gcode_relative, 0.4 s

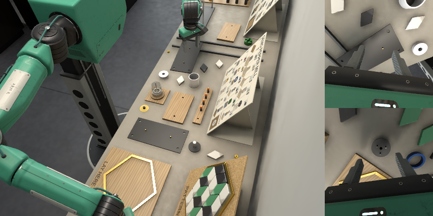R 479 -652 67, 0 0 -100, -64 -77 0, 72. L 418 247 132, 0 0 -100, -64 -77 0, 61. Base. Camera 764 -790 975, -31 57 -77, 92 37 -10

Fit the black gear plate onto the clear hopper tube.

T1 G91 G1 X-1.7 Y-5.5 Z-10.6
